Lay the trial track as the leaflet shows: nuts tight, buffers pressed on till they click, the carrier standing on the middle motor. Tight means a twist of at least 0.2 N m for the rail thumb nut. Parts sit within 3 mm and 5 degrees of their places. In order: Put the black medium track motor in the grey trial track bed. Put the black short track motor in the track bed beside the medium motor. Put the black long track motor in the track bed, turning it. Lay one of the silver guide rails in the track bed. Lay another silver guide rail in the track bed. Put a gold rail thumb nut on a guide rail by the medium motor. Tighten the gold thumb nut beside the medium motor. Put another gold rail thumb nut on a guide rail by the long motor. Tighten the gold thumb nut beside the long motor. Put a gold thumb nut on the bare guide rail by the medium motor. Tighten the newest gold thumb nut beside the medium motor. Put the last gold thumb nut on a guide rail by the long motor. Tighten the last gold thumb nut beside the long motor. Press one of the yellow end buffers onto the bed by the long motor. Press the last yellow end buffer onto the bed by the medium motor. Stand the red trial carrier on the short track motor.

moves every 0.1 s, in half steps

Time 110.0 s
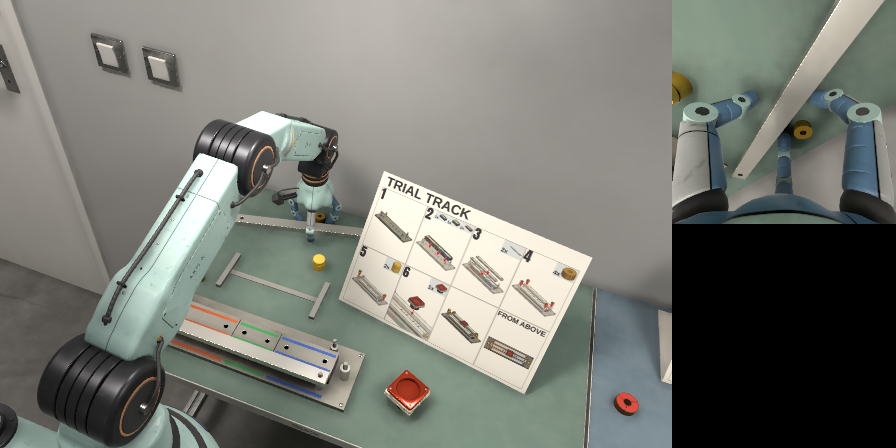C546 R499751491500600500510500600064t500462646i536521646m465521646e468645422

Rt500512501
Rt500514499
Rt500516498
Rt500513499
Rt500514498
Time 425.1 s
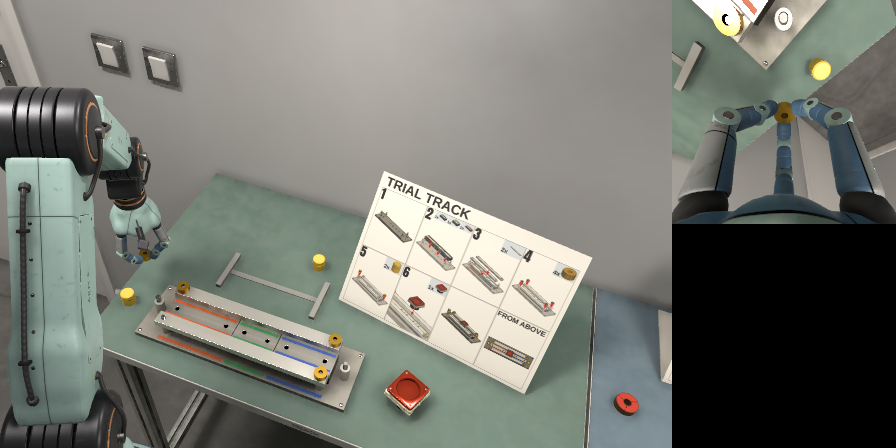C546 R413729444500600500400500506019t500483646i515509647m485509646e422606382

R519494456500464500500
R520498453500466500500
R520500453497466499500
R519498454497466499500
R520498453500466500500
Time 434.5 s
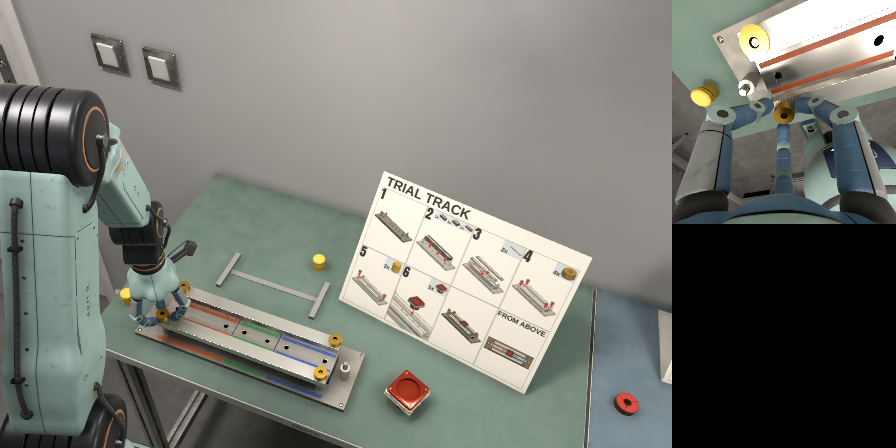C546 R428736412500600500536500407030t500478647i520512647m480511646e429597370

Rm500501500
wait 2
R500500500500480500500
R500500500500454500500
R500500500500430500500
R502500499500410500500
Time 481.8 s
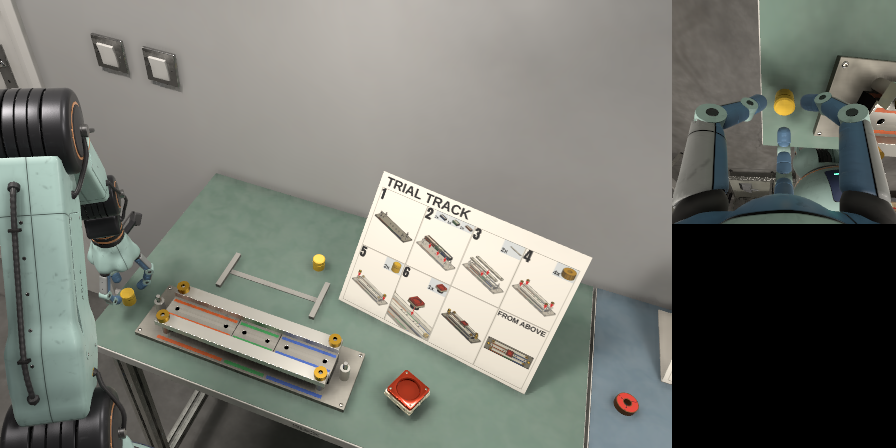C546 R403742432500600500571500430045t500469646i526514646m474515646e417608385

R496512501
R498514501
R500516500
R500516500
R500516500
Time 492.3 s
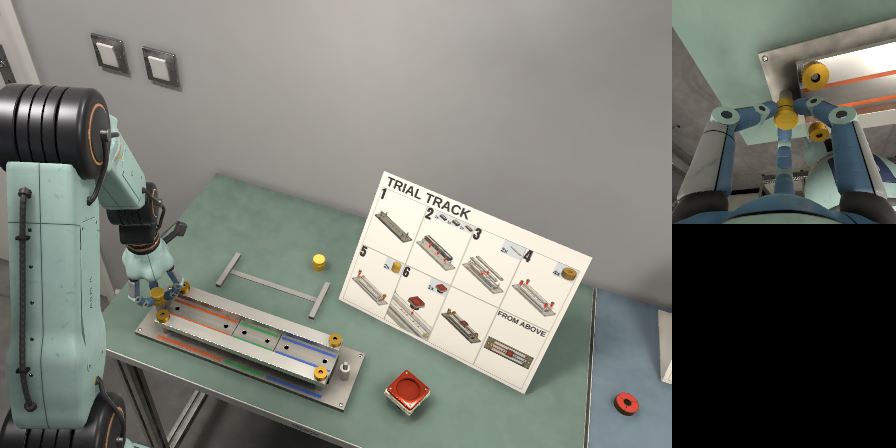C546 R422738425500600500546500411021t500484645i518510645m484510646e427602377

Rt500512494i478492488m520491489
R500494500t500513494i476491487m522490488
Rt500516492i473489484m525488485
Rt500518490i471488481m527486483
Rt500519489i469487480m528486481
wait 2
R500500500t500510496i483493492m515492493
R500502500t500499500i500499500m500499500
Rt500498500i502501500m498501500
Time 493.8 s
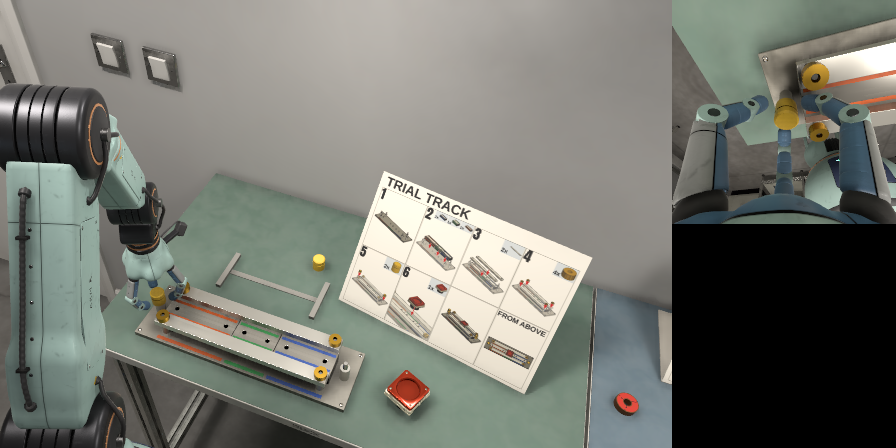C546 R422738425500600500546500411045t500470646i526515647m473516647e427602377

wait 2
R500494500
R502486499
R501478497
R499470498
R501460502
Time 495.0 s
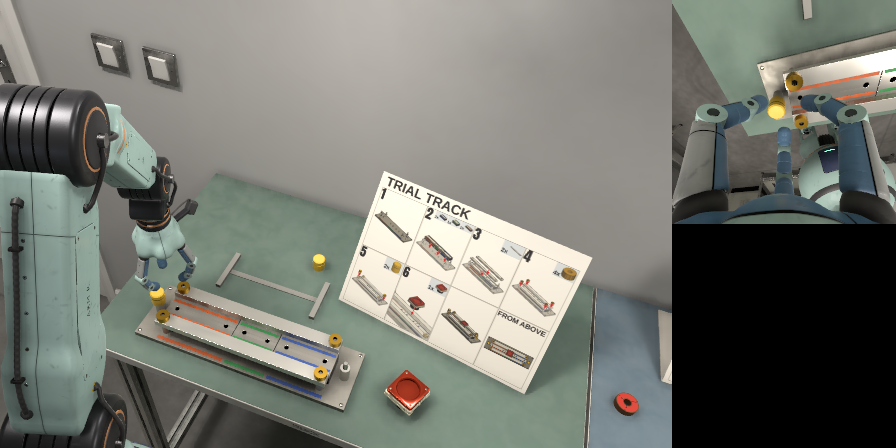C546 R430725428499600500547500412044t500470646i526515647m474516647e430598370

R554504524499490498500
R553504525499488498500
R553504525500488500500
R552502523502490499500
R552502523502490499500
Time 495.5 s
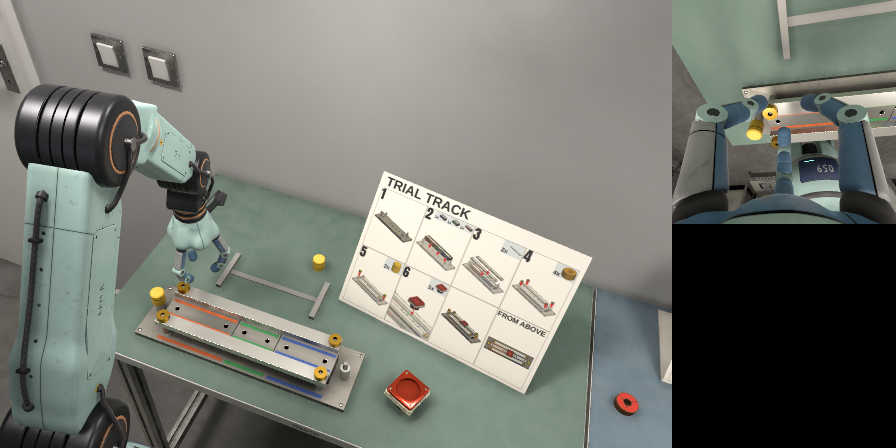C546 R444726435499600500556500417044t500470646i526515647m474516647e436601375

R552502523500490500500
R552502523499490498500
R554502522501490497500
R554502522502488499500
R552502523500488500500
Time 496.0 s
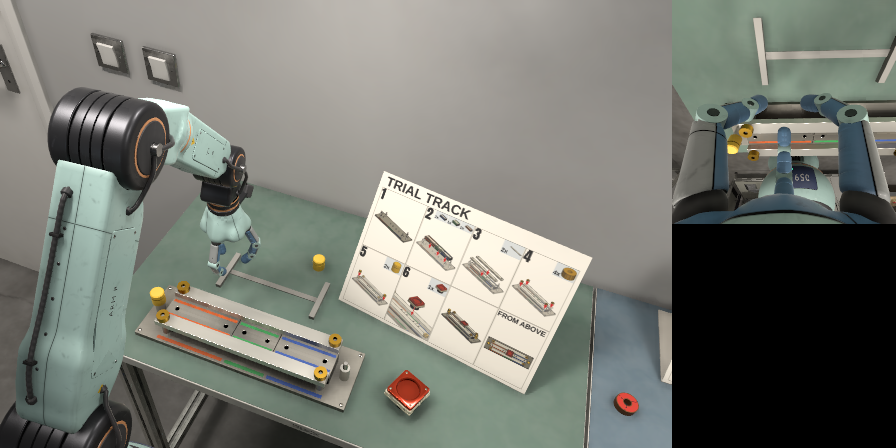C546 R458727441500600500564500423044t500470646i526515647m474516647e442605379

R553502525500490500500
R553502525502490499500
R554502524501490497500
R556502523499490498500
R557502525500490500500
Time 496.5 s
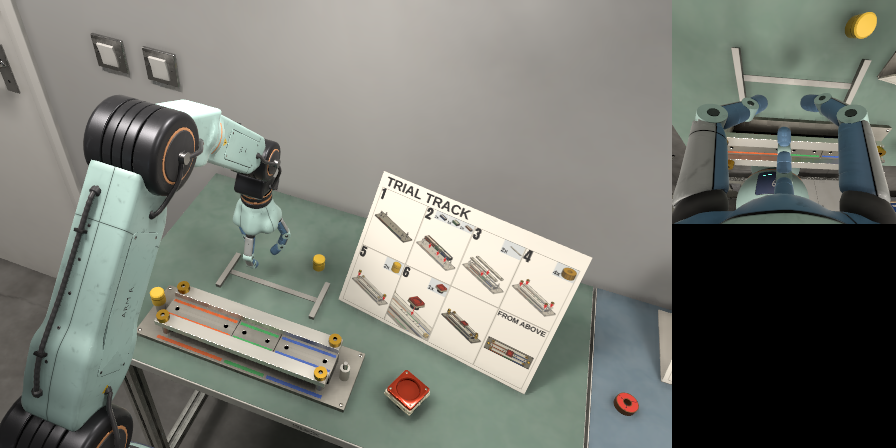C546 R473727448500600500571500430044t500470646i526515647m474516647e449611384

R554502524502490499500
R553502525502490499500
R552502523500490500500
R554504524499488498500
R554504524501490497500
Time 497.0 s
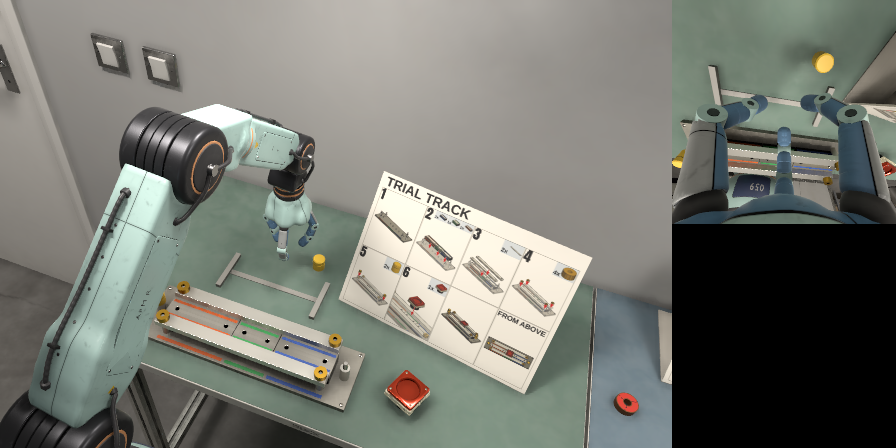C546 R488728454500600500578500437044t500470646i526515647m474516647e456618389

R554504524502494499500
R552504523500496500500
R549512522
R543524517
R528536511
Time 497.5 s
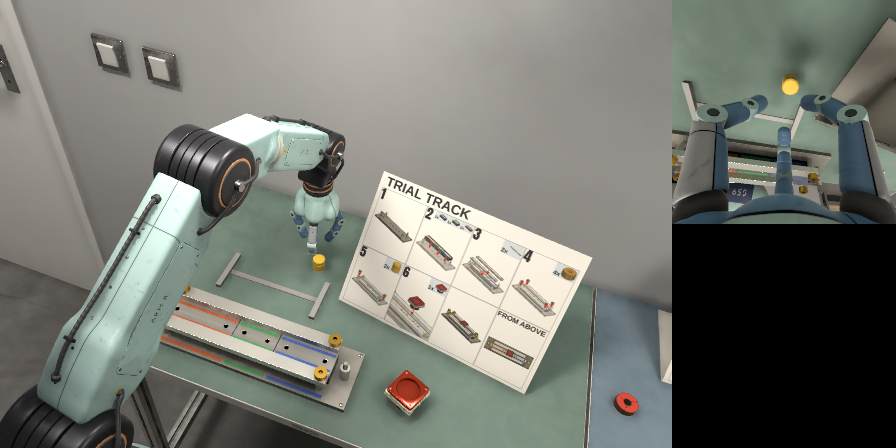C546 R501731460500600500580500440044t500470646i526515647m474516647e464628393

R511544506
R503540503
R501534502
R500524500
R500516500
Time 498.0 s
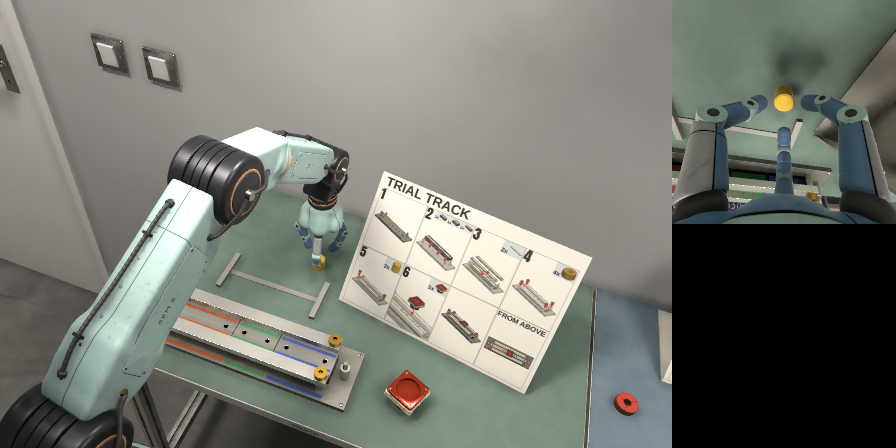C546 R503740461500600500580500440044t500470646i526515647m474516647e466634396

R500508500
hold
hold
hold
R500502500
R498506501
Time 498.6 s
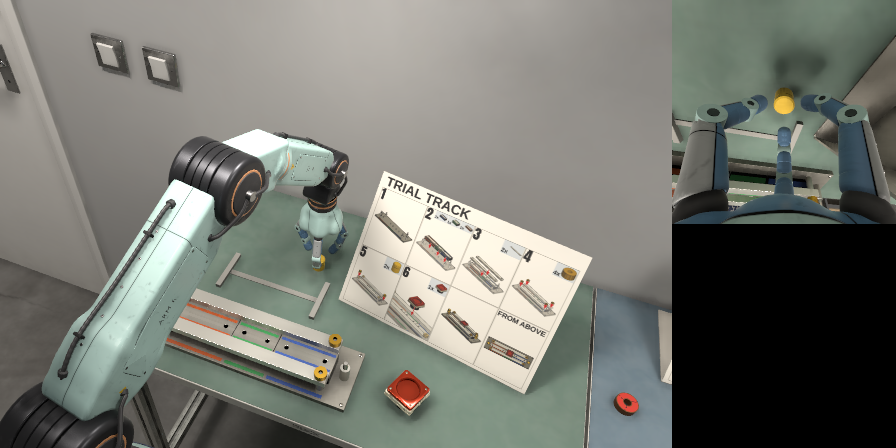C546 R503742461500600500580500440044t500470646i526515647m474516647e466634396

R498510501
R498512501
R498514501
R498518501
R498518501
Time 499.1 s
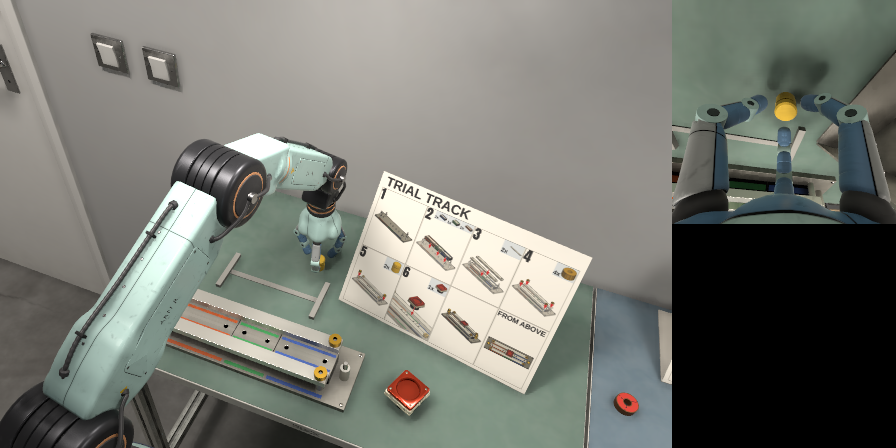C546 R502746461500600500580500440044t500470646i526515647m474516647e466636397

R498516501
R501512502
R501510502
R500508500
hold
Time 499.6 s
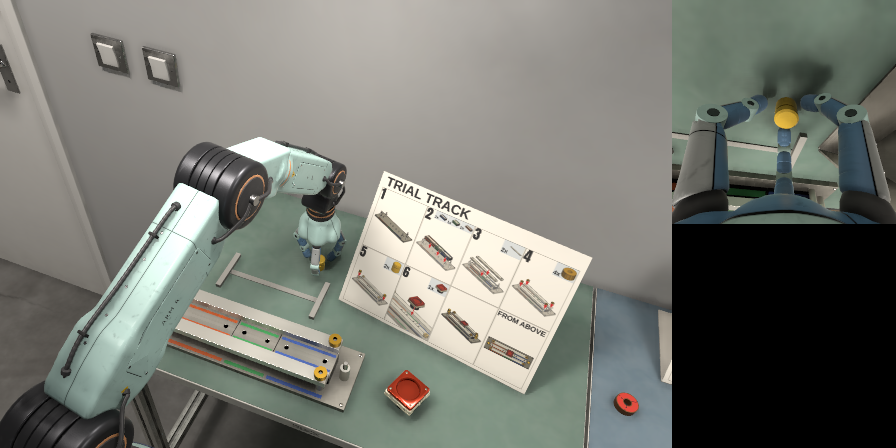C546 R502749462500600500580500440044t500470646i526515647m474516647e467638398

hold
R500502500
hold
hold
Rt500504501i495497500m505497500
hold
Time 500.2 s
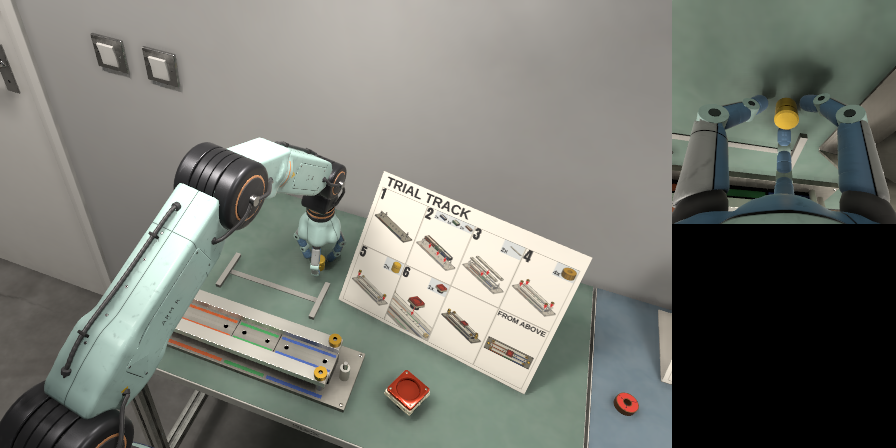C546 R502749462500600500580500440040t500472647i524514647m476514647e467638398

Rt500505500m505497500
Rt500506500i495497500m505497500
Rt500506500i495497500m505497500
Rt500506500i495497500m505497500
Rt500506500i495497500m506496500
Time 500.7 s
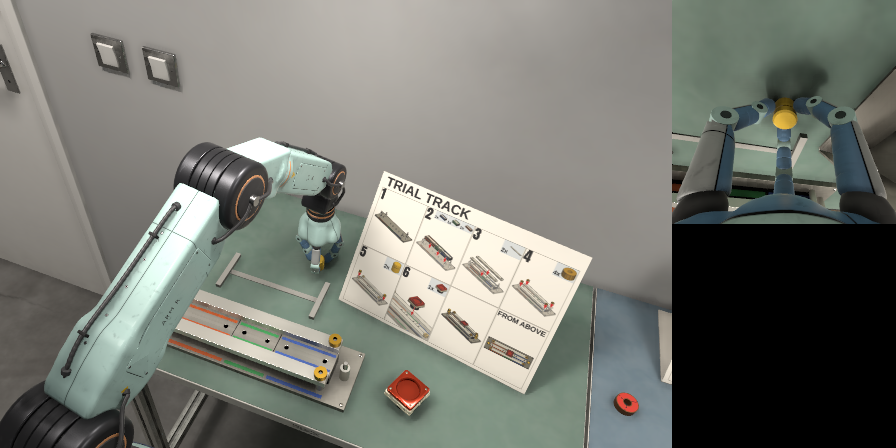C546 R502749462500600500580500440025t500480647i518510647m481511648e467638398

Rt500506499i500500499m501499499
Rt500505497i492496496m508495496
Rt500513493i481489489m519489489
Rt500521488i472484481m529483480
Rt500522487i470483480m530483479
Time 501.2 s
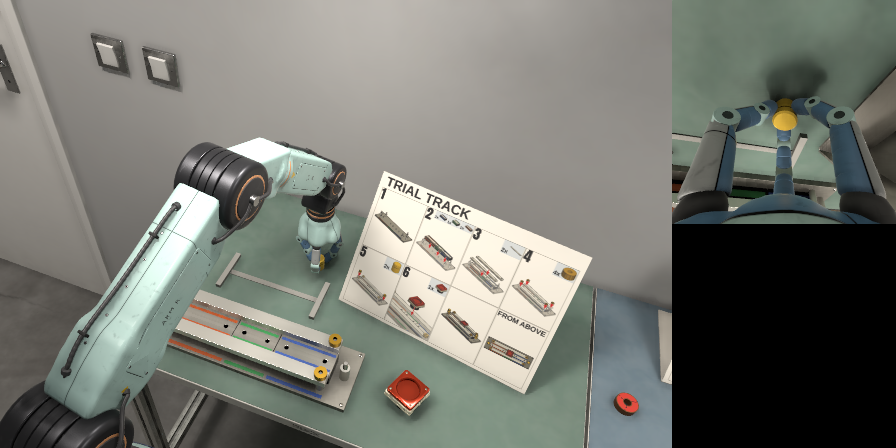C546 R502749462500600500580500440020t500483646i517509646m484509646e467638398

Ri471485481
hold
Rt500521488
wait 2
R500494500
R499488498
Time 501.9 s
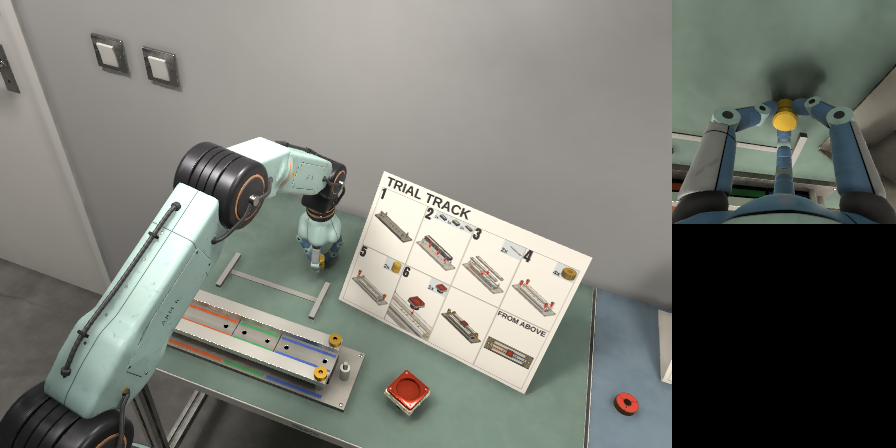C546 R502748462500600500580500440020t500484646i516509646m484510646e467638398

R497480499
R497472499
R497462499
R497454497
R495450493
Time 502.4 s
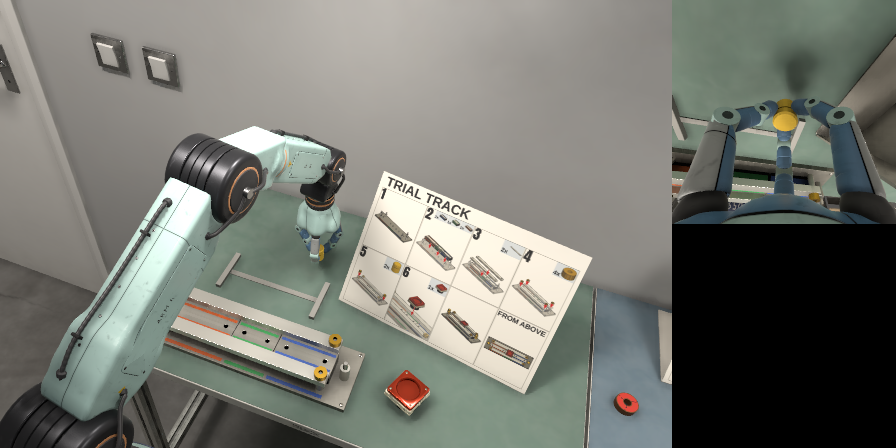C546 R502738461500600500580500440020t500484646i516509646m484510646e465633396

R494448490
R492454479
R488462468
R486474458i471486481
R487484449
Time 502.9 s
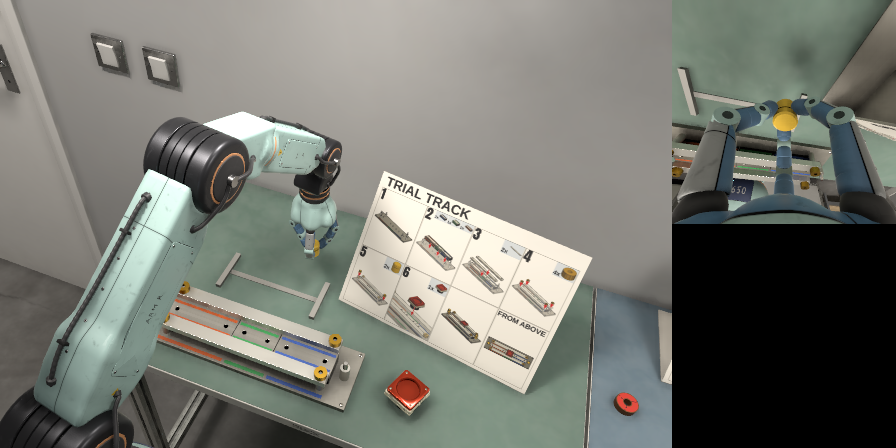C546 R499728453500600501580500440020t500484645i516509646m484510646e462621389

R488494447
R488496447
R488498447
R488498447
R489500444
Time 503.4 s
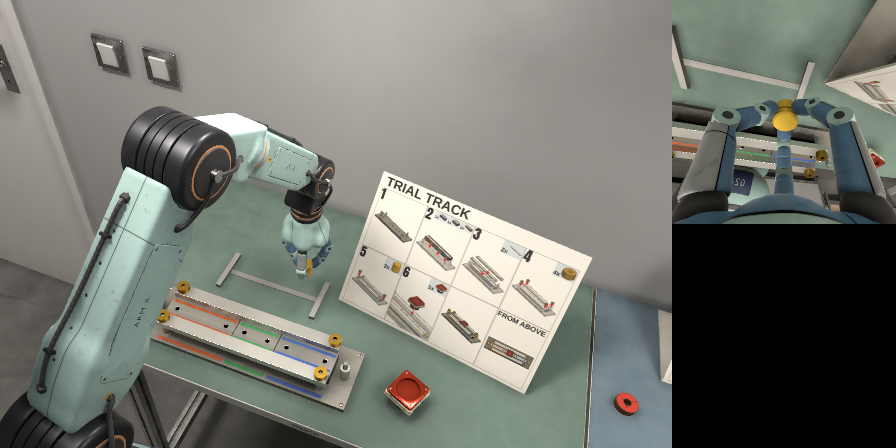C546 R495728438500600501580500440020t500484645i516509646m484510646e459612381

R492498445
R498498445
R502500445
R510502449
R519500450
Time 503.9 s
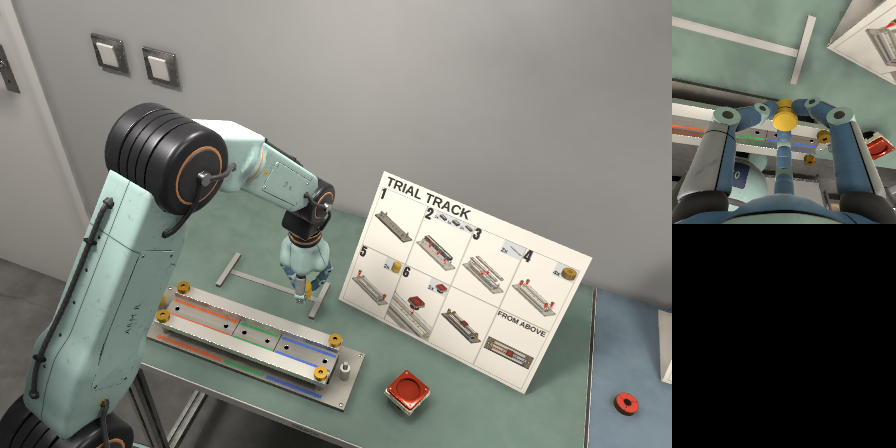C546 R496728423500600500580500440020t500484645i516509646m484510646e458606373

R524498452i470487481
R528498455
R529500454
R529502452
R529500452
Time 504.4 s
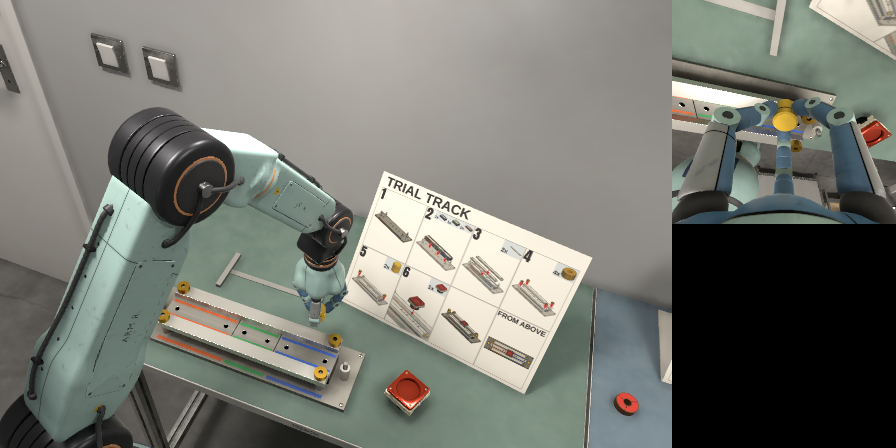C546 R504728411500600500580500440020t500484645i516510646m483509646e461603367

R529498452
R529498452
R529498454
R529500454
R529500454
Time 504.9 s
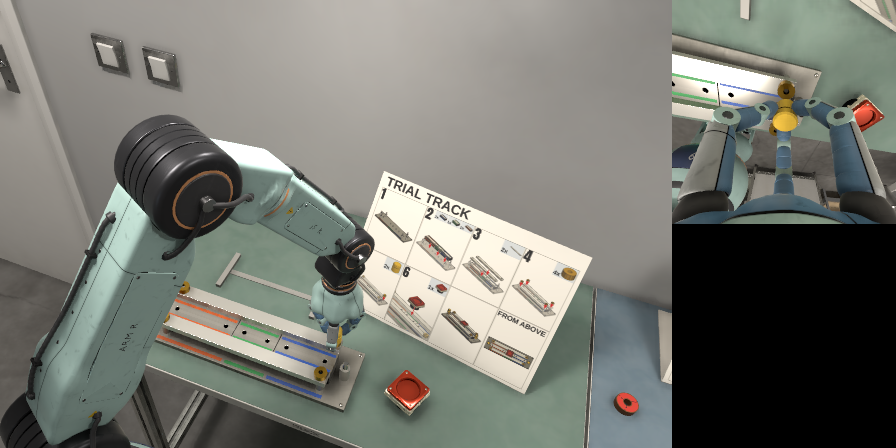C546 R512727398500600500580500440020t500484645i516510646m483509646e464602361

R528502457
R524506463
R519516471
R511520485
R504520494
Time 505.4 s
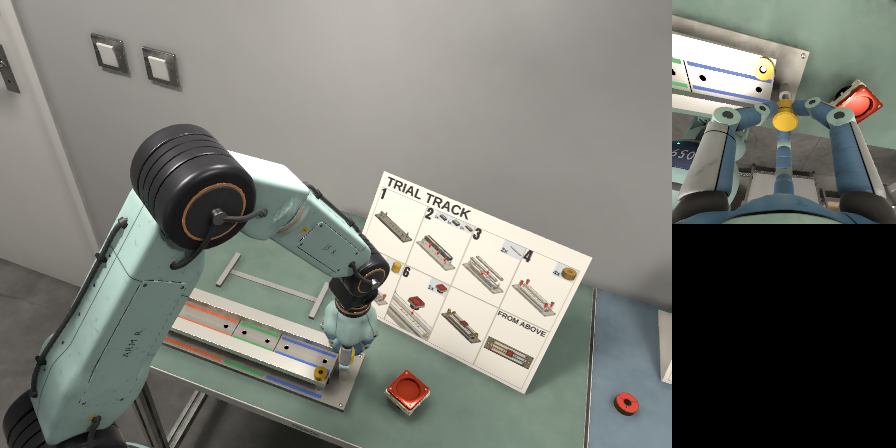C546 R517731390500600500580500440020t500484645i516510646m483509646e468603359

R500516500
Rm530485480
R500502500
hold
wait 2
R501502502
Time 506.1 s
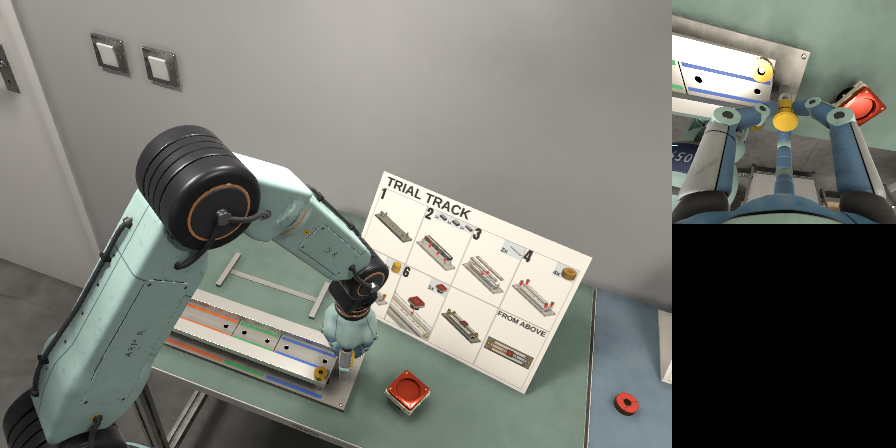C546 R517732390500600500580500440020t500484645i516510646m484510646e469604360

R499504503
R499506503
hold
R500504500
R499504498
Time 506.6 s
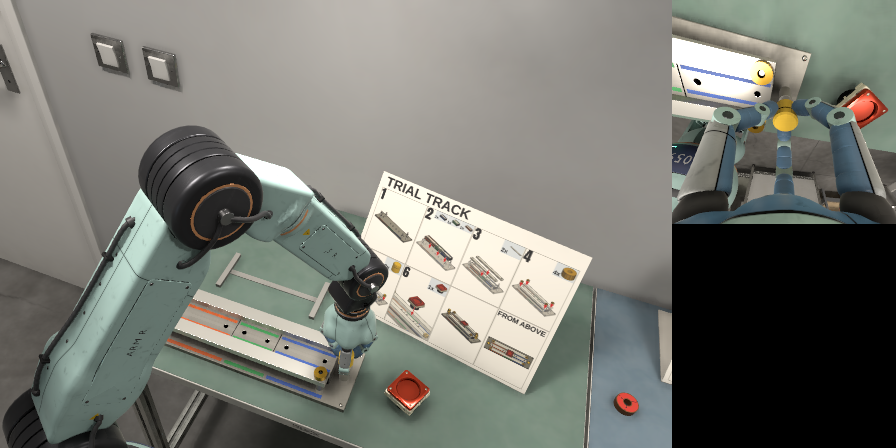C546 R517733391500600500580500440020t500484645i516510646m484510646e470604360

R499504498
R500504500
R500504500
R500504500
R500504500
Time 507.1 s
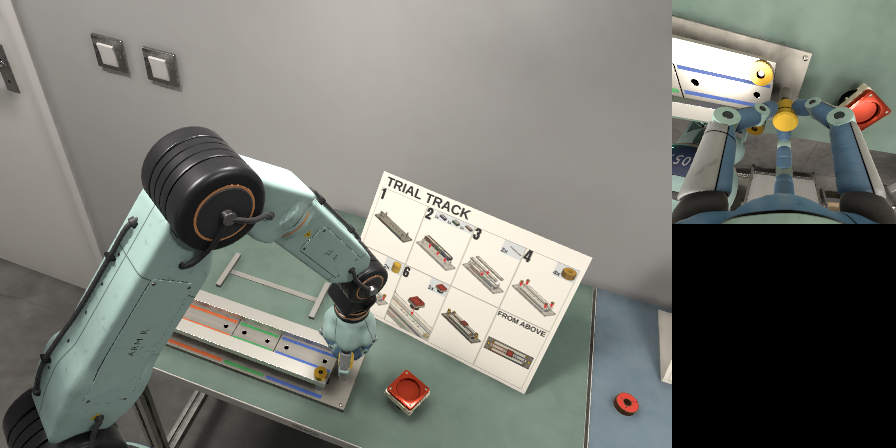C546 R517735390500600500580500440020t500484645i516510646m484510646e470605361

R500506500
hold
R500504500
R500504500
R500504500
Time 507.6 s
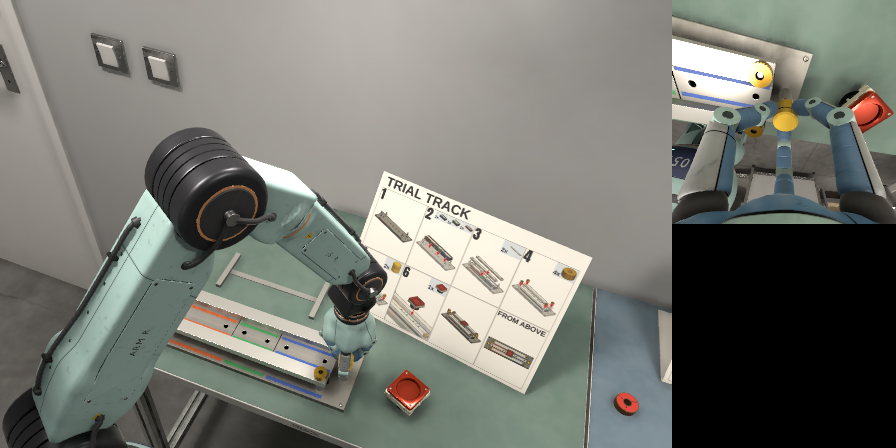C546 R517736390500600500580500440020t500484645i516510646m484510646e471605361

R500504500
R500506500
R500506500
R500504500
R500504500
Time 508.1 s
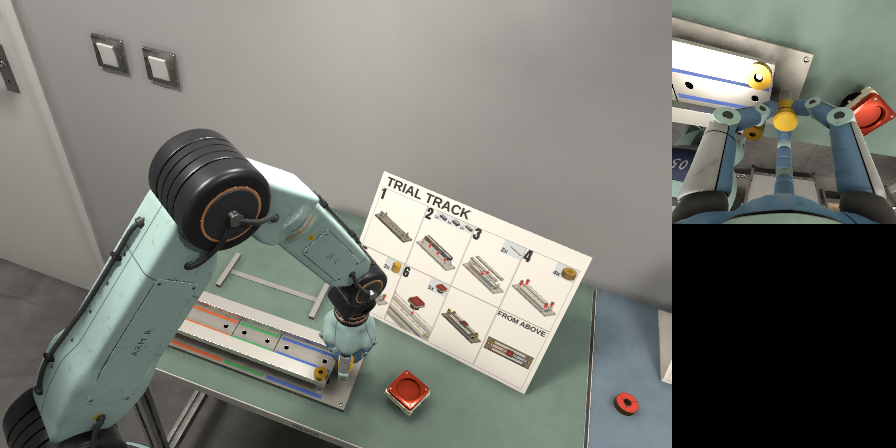C546 R517737390500600500580500440020t500484645i516510646m484510646e472606361

R500504500
R500504500
R500504500
R500504500
R498506501
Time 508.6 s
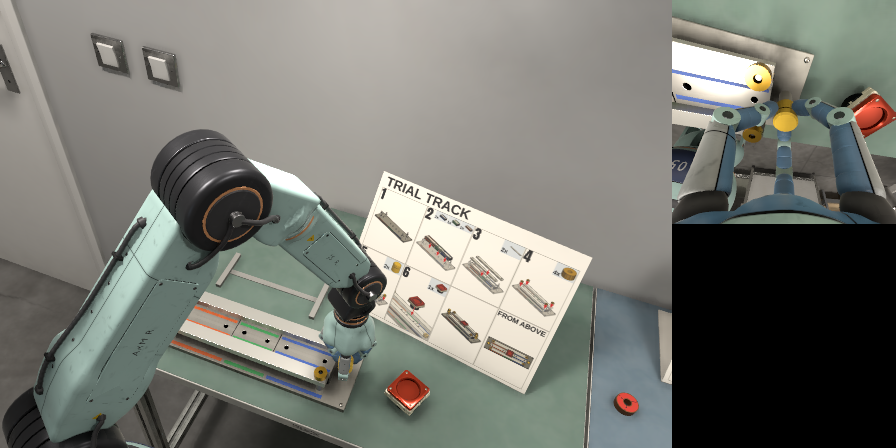C546 R517738390500600500580500440020t500484645i516510646m484510646e472606362

R498506501t500520489m530484479
R498508501
R500500500
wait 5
R498502501
hold
R498504501
R498506501t500519490i470487481
hold
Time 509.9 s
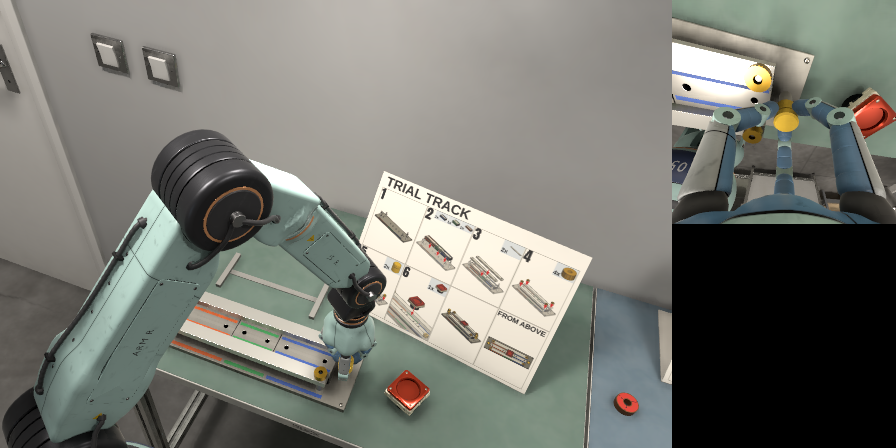C546 R517738391500600500580500440020t500485645i516510646m484511646e472607362

R498508501
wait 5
R498506501
R498504501
R500502500
R500500500
R500498500
hold
R498496501
hold
hold
Rt500518490m531484478
hold
hold
hold
R500498500t500509496i483493492m517491491
R500500500t500499500i499500500m501500500
R500502500t500498500i502501500m498501500
Rt500496500i503502500m497502500
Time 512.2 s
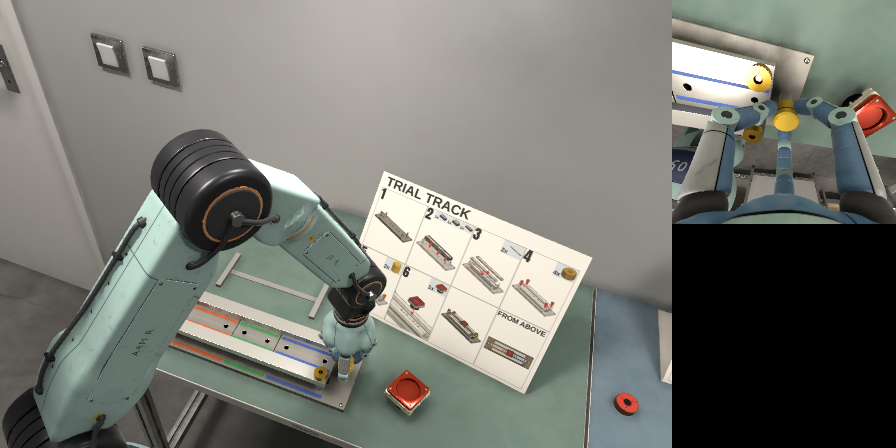C546 R517738391500600500580500440025t500482646i518511647m481512647e472606362

Rt500489500i508505499m492504499
Rt500488501i509505500m491504500
Ri506503500m494503500
Rm498501500
hold
Ri500499500
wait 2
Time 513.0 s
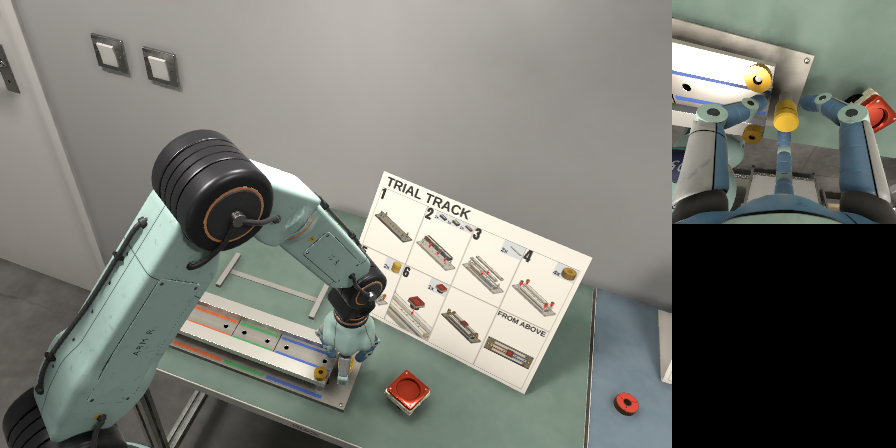C546 R517738391500600500580500440044t500470646i526515646m474515647e472607362

R500490500t500488500i511506500m489506500
R500478500t500476500i521512500m480512500
R500464500i519511500
R501452497
R507448495500502500500
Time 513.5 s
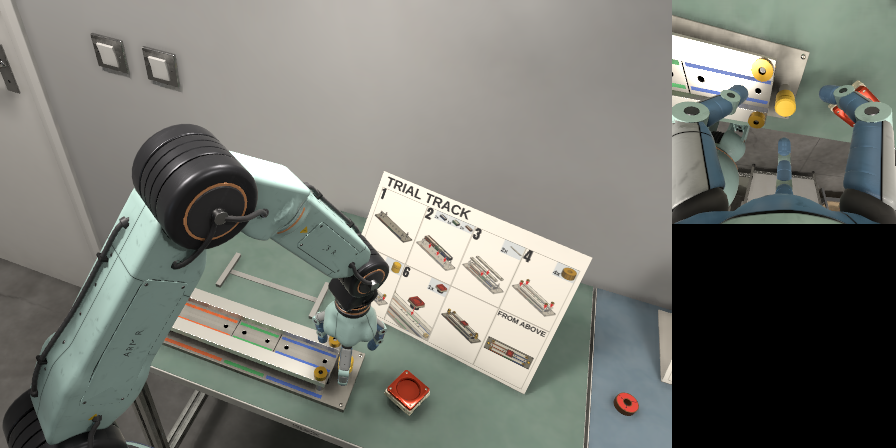C546 R517729390500600500580500440090t500447647i546526647m455527647e468603359

R515452494500504500500m498501500
R531466490500504500500
R544482487498504501500
R551496487498506501500
R552504484500506500500
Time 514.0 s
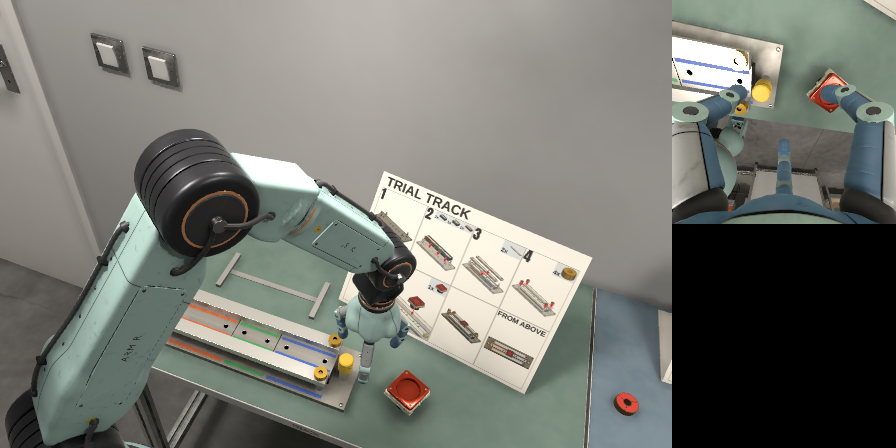C546 R527723387500600500577500436091t500446647i546527646m454527647e469602356

R554506483500506500500
R553506482500506500500
R553508482500506500500
R554512483500506500500
R548520486500506500500
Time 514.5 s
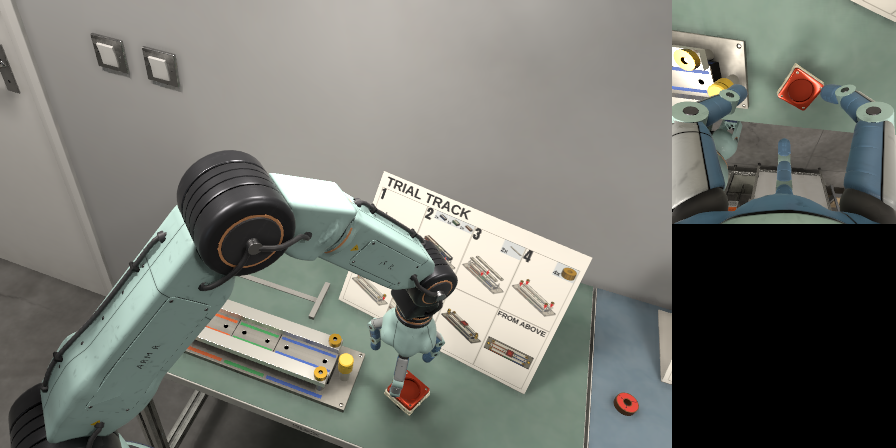C546 R542726383499600500574501432091t500446647i547527646m454527647e479608355

R541530488499504498500
R526542490499504498500
R510546494
R501540497
R500526500
